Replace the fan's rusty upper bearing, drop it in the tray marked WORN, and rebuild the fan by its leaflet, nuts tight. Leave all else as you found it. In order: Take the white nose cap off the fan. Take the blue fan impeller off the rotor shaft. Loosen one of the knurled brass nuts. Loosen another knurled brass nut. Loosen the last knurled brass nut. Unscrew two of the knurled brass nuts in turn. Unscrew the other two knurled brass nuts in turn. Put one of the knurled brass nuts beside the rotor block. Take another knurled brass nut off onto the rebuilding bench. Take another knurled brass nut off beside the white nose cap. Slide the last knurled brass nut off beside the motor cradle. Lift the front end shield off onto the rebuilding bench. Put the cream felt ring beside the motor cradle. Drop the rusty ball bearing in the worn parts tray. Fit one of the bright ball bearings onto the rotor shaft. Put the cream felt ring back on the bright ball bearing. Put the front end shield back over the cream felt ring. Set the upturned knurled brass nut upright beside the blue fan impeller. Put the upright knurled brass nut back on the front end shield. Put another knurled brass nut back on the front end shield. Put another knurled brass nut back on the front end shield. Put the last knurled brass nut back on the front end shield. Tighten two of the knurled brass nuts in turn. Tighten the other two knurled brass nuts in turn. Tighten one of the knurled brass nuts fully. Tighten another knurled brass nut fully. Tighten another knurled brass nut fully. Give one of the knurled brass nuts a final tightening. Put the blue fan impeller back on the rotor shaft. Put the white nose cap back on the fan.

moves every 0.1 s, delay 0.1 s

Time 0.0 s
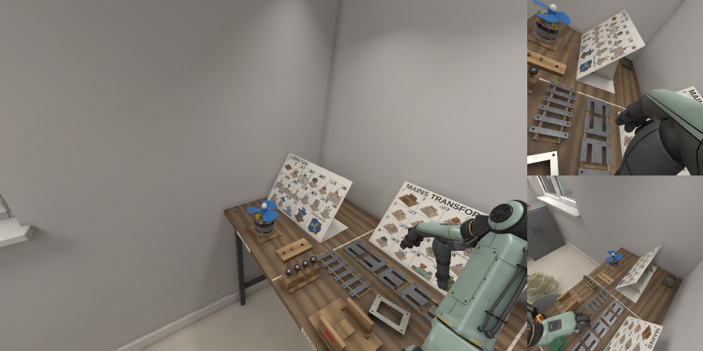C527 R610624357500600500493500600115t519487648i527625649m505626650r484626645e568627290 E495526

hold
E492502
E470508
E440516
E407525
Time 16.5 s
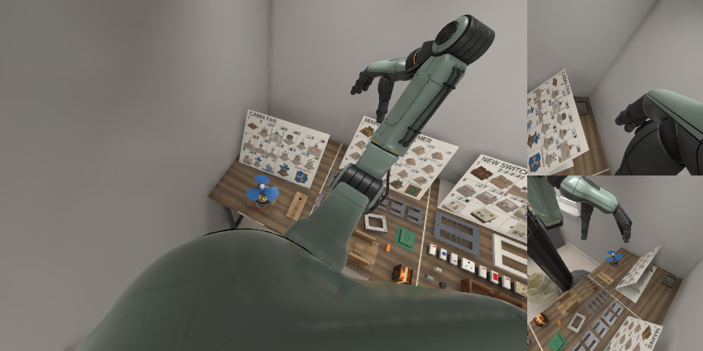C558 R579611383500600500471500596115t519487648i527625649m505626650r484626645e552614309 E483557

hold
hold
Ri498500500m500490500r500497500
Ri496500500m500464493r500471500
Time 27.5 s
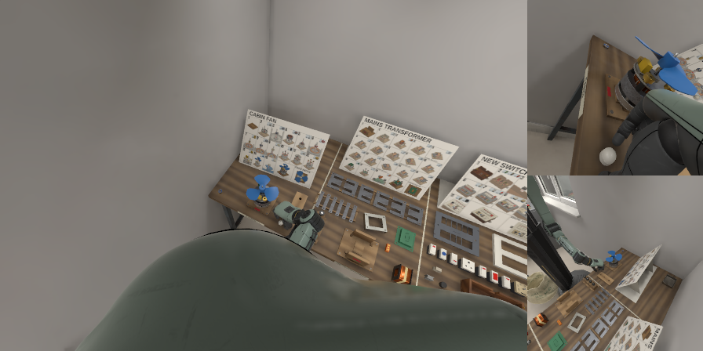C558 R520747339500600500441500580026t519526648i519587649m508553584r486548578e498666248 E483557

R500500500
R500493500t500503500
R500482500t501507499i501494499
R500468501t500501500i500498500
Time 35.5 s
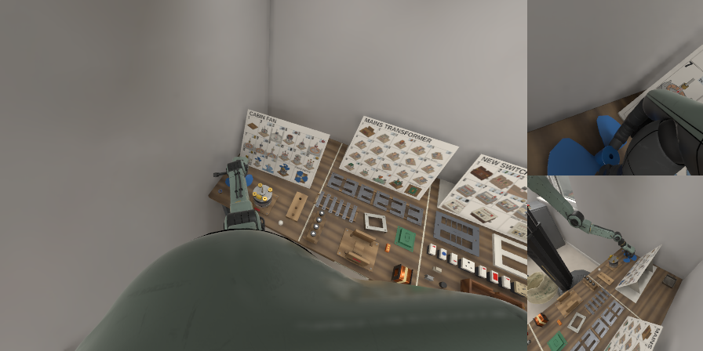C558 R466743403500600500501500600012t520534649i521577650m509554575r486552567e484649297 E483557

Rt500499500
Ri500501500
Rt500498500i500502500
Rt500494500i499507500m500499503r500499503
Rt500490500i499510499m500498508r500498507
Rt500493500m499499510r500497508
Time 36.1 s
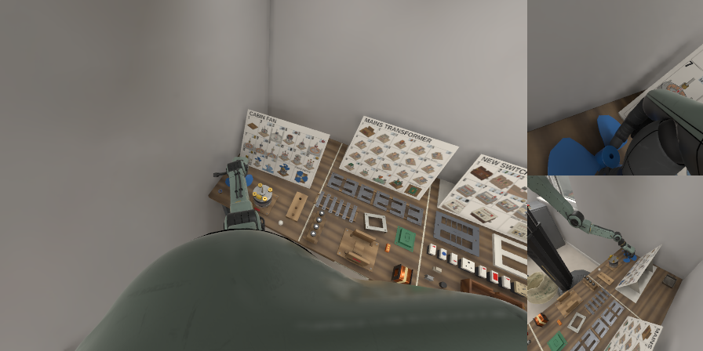C558 R466744403500600500501500600019t520529649i520582650m509553577r486551569e484649297 E483557

Rt500497500m499499509r500498508
Ri500501500m499500506r500499506
Rm500500503
Rm500501502
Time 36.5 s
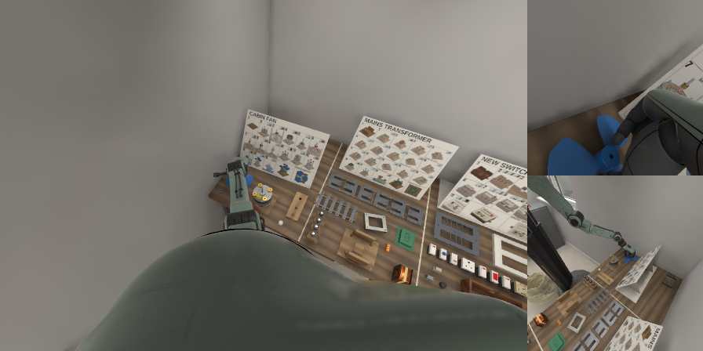C558 R466744403500600500501500600027t519524649i520589650m508552588r486548578e484649297 E483557

R500498500m500501502
R501486499
R502474497500501500500t500502500
R507473493499509498500t500503500i500499500
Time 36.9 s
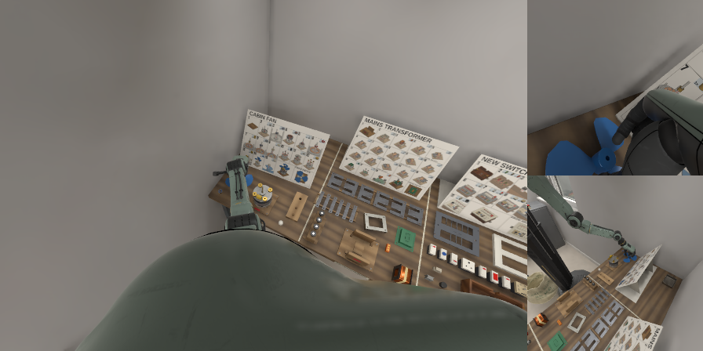C558 R467739403500600500501500600027t519524649i520588650m508552589r486548579e485650295 E483557

R512479489498518496500t501510498i501492499m500500498r500500499
R516484486497525495500t500502500i500498500m500500501r500500501
R519488484496530494500t500503500i500497500m501500500r500500501
R521489483495531494500t500508499i500493499m500500498r500500498
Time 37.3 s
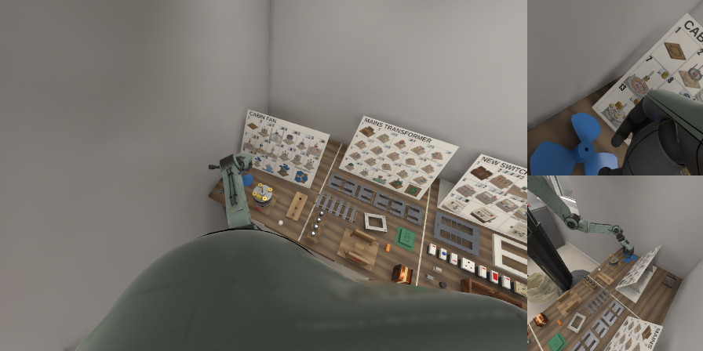C558 R472730398504600496531502595019t520530648i520585649m508552589r486548579e484654288 E483557

R521488482495531494500t500499500i500498500m500500501r501500500
R522488481496532493500t500501500m499500501r501500500
R522488481495532493500t500506499i500494499m500500499r500500499
R522488482495531493500t500500501i500499501m500500501r499500501
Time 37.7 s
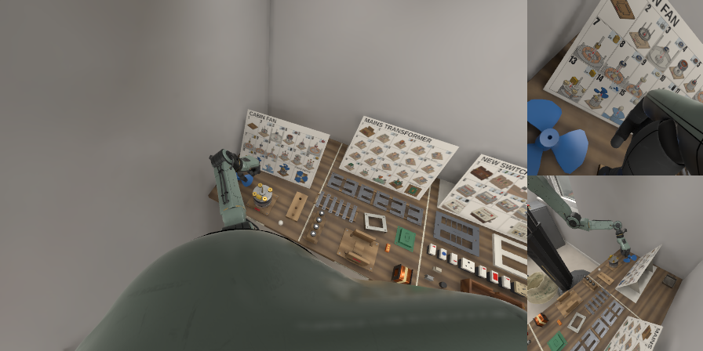C558 R482725389508599487571503570017t520532648i520583650m508552589r487548579e481653289 E483557

R522488483495531493500t500503500i500496500m500500499r499500500
R522489482495531493500t500508498i501491498m500500498r500501498
R521489483495530494500t499500500i500499500m500500501r500500501
R516495487496522495500t500496501r500500501
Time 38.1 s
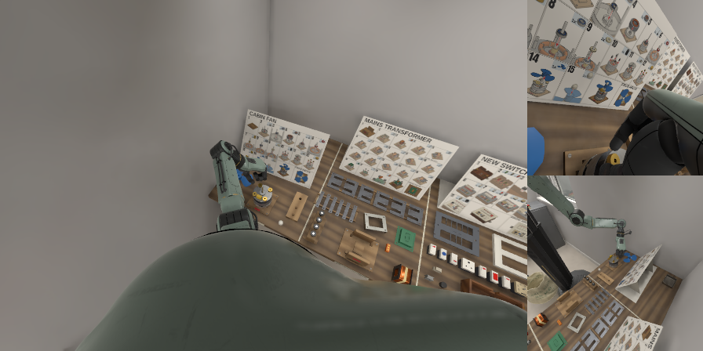C558 R492720381508597478595499530005t520539647i521574649m508552587r486549578e480648297 E483557

R509503493497511497500
R503506497
Rt500499500
hold
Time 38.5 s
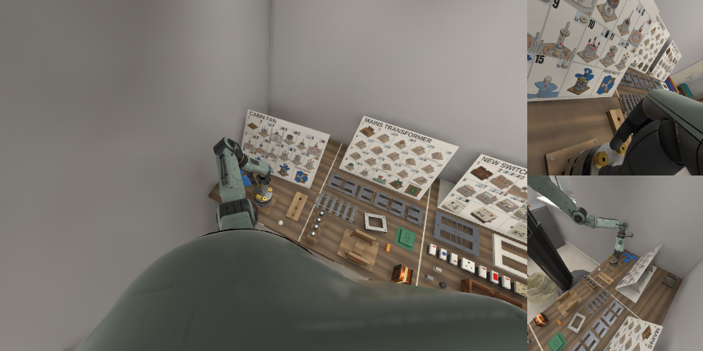C558 R495721378508596473599496515013t520533649i521579650m508552590r486548580e480644303 E483557

hold
hold
R500504500500501500500
R500508500
R500509501
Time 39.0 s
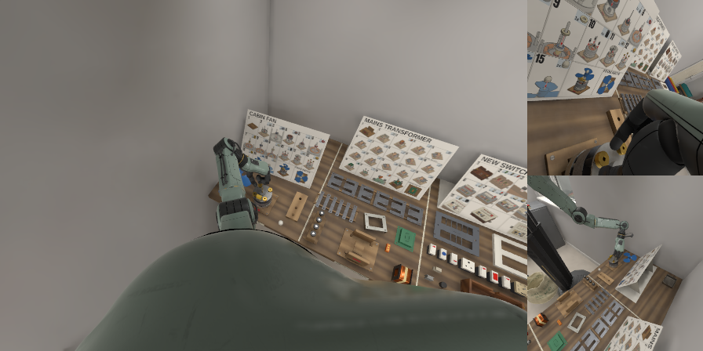C558 R495722378508596473599496515013t520533649i521579650m508552590r486548580e479643304 E483557

R500509500t500502500i500499500
Rt500505500i500496500
R500501500t500505500
Rt500505500i501496500
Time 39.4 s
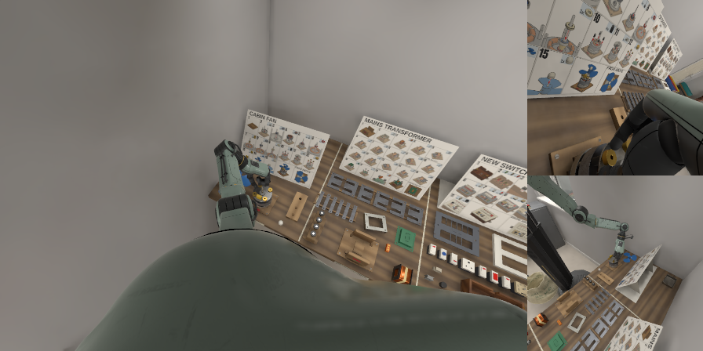C558 R495725378508596473599496515012t520534649i521578650m508552590r486548580e479642305 E483557

R500501500500498500500t500506499i501496500
R500502499500489500500t500507499i500501500
R500502499500479500500t500504500i500501500
R500502497500474500500t500511497i501490497m500500499r500500499
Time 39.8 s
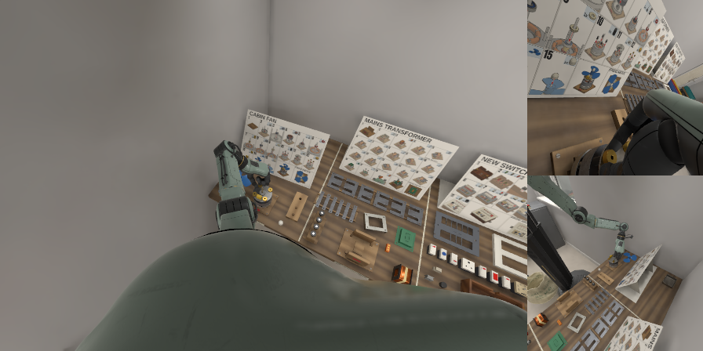C558 R495725378509596474598497521008t520537649i521575650m508552590r486548580e479644302 E483557

R501502496500472499500t502523492i504477492m500500496r500500496
R502503496500471499500t502534486i506466486
R502503497500470499500m500500496r500500496
R502503497500471499500m500500496r500500497
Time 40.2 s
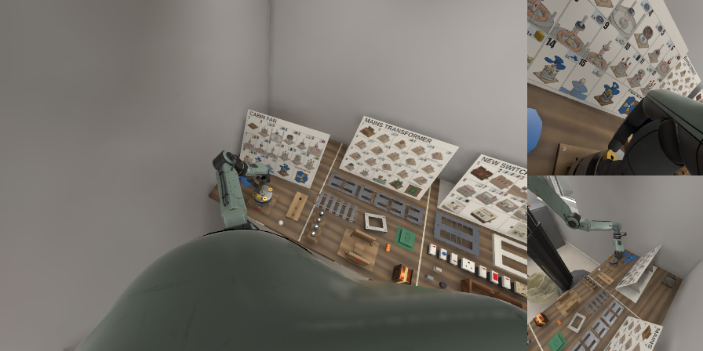C558 R494725378518596480581497559004t523540648i522573650m508552587r486549576e483655287 E483557

R502503497500471500500m500500496r500500497
R502503498501471500500m500500496r500501497
R502503498501471499500t499531487m500500496r500501497
R502503499501480499500
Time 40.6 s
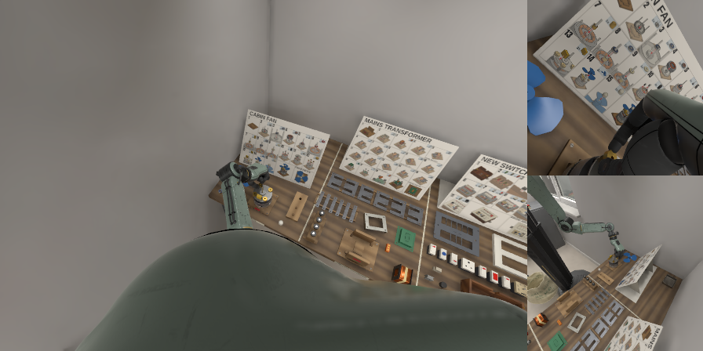C558 R494725378525596489548497588003t523540648i521573650m508552582r486549573e487661272 E483557

Rt499532487i506469486m500500496r500501497
R503503500
hold
Rt498527489i505473489m500501499r500501498
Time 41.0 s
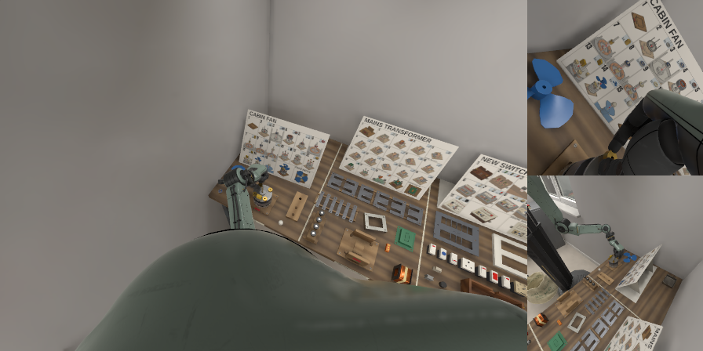C558 R494725378527596495532496595003t523540648i521573650m508552578r486550569e489663267 E483557

Rt499512496i502488496r500501500
Rt501500500i499500500m500500501r500500501
Rt501500500i499501500
Rt501500500r500499501
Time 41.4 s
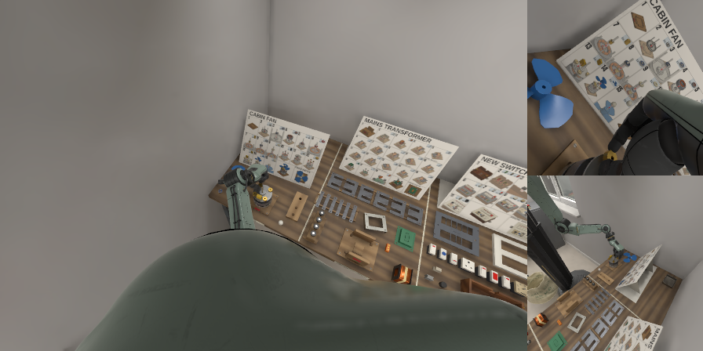C558 R494725378527596495532496595005t522539649i521573650m508553577r486551569e489663267 E483557

Rt501500500i500501500
Rt501498500i500502500
Rt500494500i499505500m500500502r500499502
Rt498494500i499505500m500499506r500499506
Rt497493500i499503500m500500505r500499507
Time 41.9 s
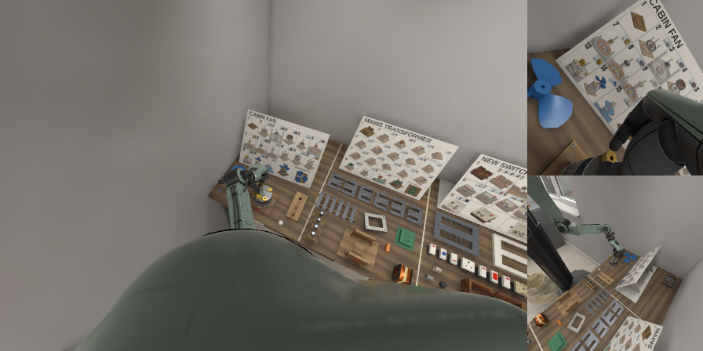C558 R494725378527596495532496595010t523537648i521578650m508553579r486550571e489663267 E483557

Rt496494501r500499507
R501502499500510500500t496494501i500499500m500500503
R502501500500522500500r500500503
R501500501499527500500
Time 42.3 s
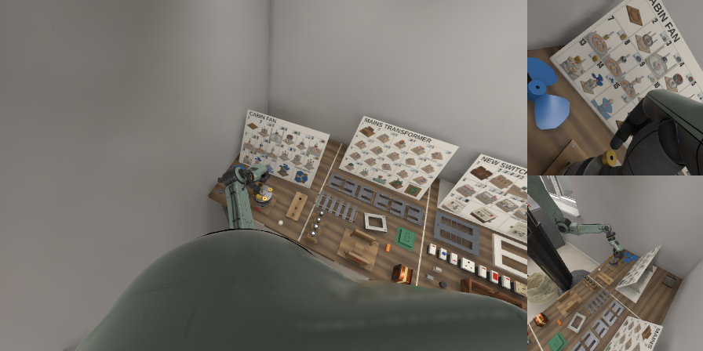C558 R494725378526596492542496591014t519533648i520580650m508552584r486548578e488662269 E483557

R501500501499528499500m500500503
R500500501500529499500
R500500501500529500500t501500501m499500503
R501500501500529500500t502500501m499501502
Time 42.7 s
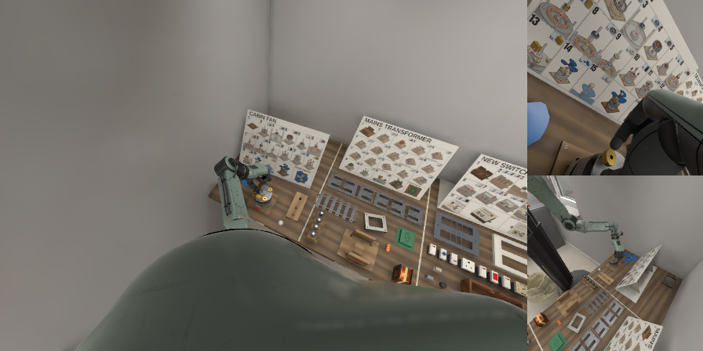C558 R495725378520596482576496565017t516530649i520579650m508552587r486549580e484657281 E483557

R501500501499529499500t503501500
R501501502499528499500t504501500m500501501
R501502502500527500500t504502500i500499500
R501502500500520500500t503506500i500496500
